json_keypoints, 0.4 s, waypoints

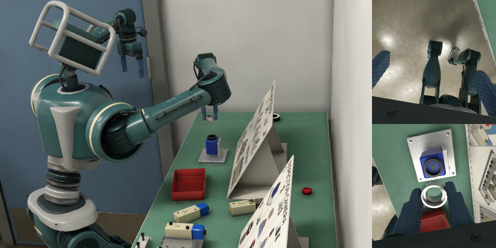R 497 -96 992, 0 0 -100, 68 -74 0, 30. L 367 199 1140, 0 0 -100, 0 -100 0, 110. Base. Camera -615 -1495 1740, 53 75 -40, 79 -61 -9
{"right": {"points": [496.9, -95.7, 1112.2, 480.1, -77.4, 992.1, 514.1, -114.5, 992.3]}, "left": {"points": [367.2, 198.6, 1260.3, 367.3, 133.5, 1140.3, 367.1, 263.5, 1140.3]}, "base": [0.0, 0.0, 0.000]}

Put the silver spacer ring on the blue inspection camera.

{"right": {"points": [499.6, -92.4, 1105.6, 486.3, -77.6, 985.6, 513.7, -107.4, 985.7]}, "left": {"points": [366.9, 198.0, 1260.5, 367.0, 133.0, 1140.5, 366.8, 263.0, 1140.5]}}
